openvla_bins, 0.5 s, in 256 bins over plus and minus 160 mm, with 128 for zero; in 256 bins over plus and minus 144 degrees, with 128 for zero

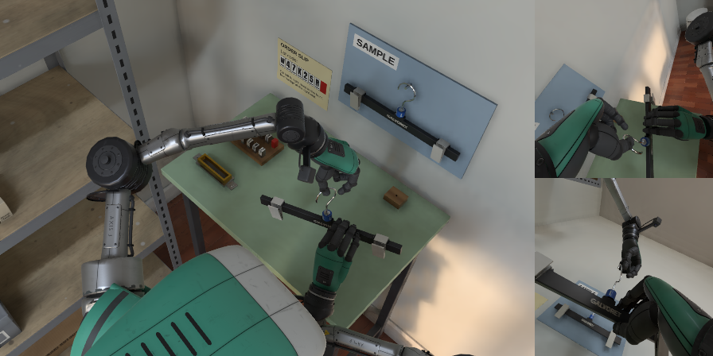R 160 106 1152, 45 -72 53, -7 -62 -78, 19, tips 12 20 125, 21 52 126, 4 54 126, -13 55 122, -25 53 109. L 137 24 1075, -4 60 80, -100 4 -8, 6, tips 16 -32 125, 16 -62 125, 7 -44 71, -10 -39 64, -22 -40 57. Base. Camera 1144, 0 -61 -79

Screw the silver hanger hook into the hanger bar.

128 128 128 128 128 128 9 131 129 127 129 130 129 127 129 128 128 128 128 127 129 129 128 128 128 128 128 128 58 127 137 127 127 120 128 127 128 129 128 127 129 129 129 129 128 128 128
